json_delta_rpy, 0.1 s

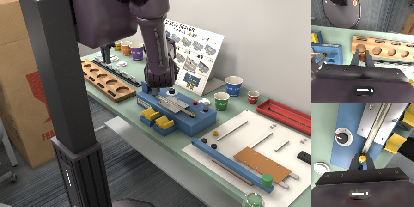R 341 70 82, 0 -1 -100, -91 -41 0, 21. L 248 295 198, 0 0 -100, 5 100 0, 17. Base. Camera -479 -870 779, 56 65 -52, 73 -68 -6

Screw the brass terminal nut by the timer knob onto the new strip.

{"right": {"position": {"x": -0.5, "y": -0.3, "z": 0.0}, "rotation": {"roll": -0.1, "pitch": 0.0, "yaw": -8.1}, "grip": 0.00}, "left": {"grip": 0.00}}
